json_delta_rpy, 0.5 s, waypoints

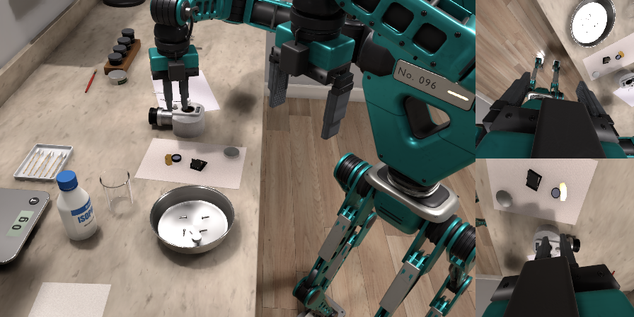R 395 -404 96, 0 0 -100, 90 -44 0, 22. L 406 -48 258, 0 0 -100, 0 -100 0, 94. Camera 830 276 595, -52 -57 -63, -75 66 3

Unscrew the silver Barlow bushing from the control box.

{"right": {"position": {"x": -22.2, "y": -42.1, "z": -16.1}, "rotation": {"roll": 0.1, "pitch": 0.0, "yaw": -33.3}}, "left": {"position": {"x": 0.1, "y": -0.1, "z": 0.0}}}
